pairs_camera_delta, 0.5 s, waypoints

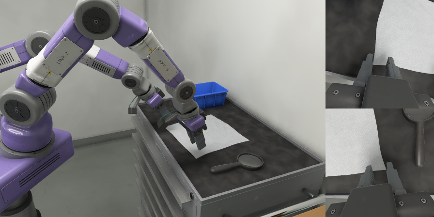R 117 111 888, 30 76 57, 46 41 -79, 31. L 12 26 1062, 53 63 57, 46 36 -81, 31. Camera 547, -1 -90 -44

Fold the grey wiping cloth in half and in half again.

R: position x=+7 y=+36 z=+21 | L: position x=+8 y=+36 z=+20
